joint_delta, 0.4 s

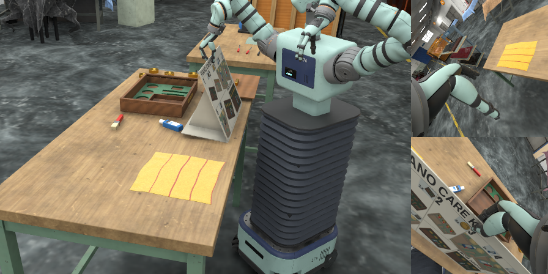R joints -28 144 58 113 146 -96 130, 404 -204 260, -25 26 -93, 66 -66 -36, 0, tips 13 35 104, 18 44 105, 3 44 105. L joints 152 96 -95 122 -117 118 -150, 379 268 403, 1 -1 -100, -97 -26 0, 81, tips 13 10 103, 18 -89 104, 3 -90 105. Torso joints 225. Base. Camera 1353 1113 725, -52 -73 -45, -83 56 4

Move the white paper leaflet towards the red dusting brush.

R542519501528518489544500t505536476i497475485m501484491
